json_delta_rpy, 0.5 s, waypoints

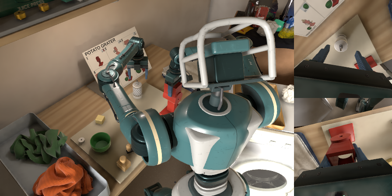R 385 -53 992, 0 0 -100, -50 87 0, 58. L 583 72 974, 0 0 -100, -37 -93 0, 80. Base. Camera -362 378 1753, 68 -26 -69, -36 -93 0

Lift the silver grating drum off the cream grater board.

{"right": {"position": {"x": 0.4, "y": -0.4, "z": 9.9}, "grip": 0.38}, "left": {"position": {"x": 0.0, "y": 0.0, "z": 0.1}}, "base": {"forward": -0.2, "left": -0.1, "turn_left": 0.0}}
